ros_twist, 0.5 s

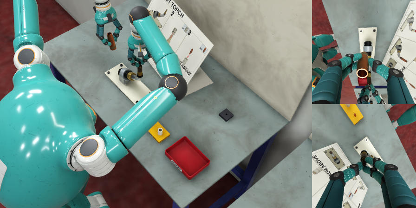R 450 85 1021, -1 0 -100, -88 48 1, 0, tips 0 -9 145, 12 10 147, -12 3 145. L 414 243 1027, 0 -26 -97, 100 0 0, 13, tips 0 16 145, 12 -13 146, -12 -16 146. Base. Camera -132 -826 2233, 35 47 -81, 82 -57 2

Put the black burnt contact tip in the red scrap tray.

right_twist: {linear: {x: -0.009, y: 0.003, z: 0.000}, angular: {x: 0.02, y: -0.01, z: 1.47}}
right_gripper: {position: 0.000}
right_thumb: {thumb_x: 0.000, thumb_y: 0.002, thumb_z: -0.001}
right_index: {index_x: 0.000, index_y: -0.001, index_z: -0.001}
right_middle: {middle_x: 0.000, middle_y: -0.001, middle_z: -0.002}
left_twist: {linear: {x: 0.000, y: 0.000, z: 0.000}, angular: {x: 0.00, y: 0.00, z: 0.00}}
left_gripper: {position: 0.000}
left_thumb: {thumb_x: 0.000, thumb_y: 0.000, thumb_z: 0.000}
left_index: {index_x: 0.000, index_y: 0.000, index_z: 0.000}
left_middle: {middle_x: 0.000, middle_y: 0.000, middle_z: 0.000}
cmd_vel: {linear: {x: 0.000, y: 0.000}, angular: {z: 0.000}}
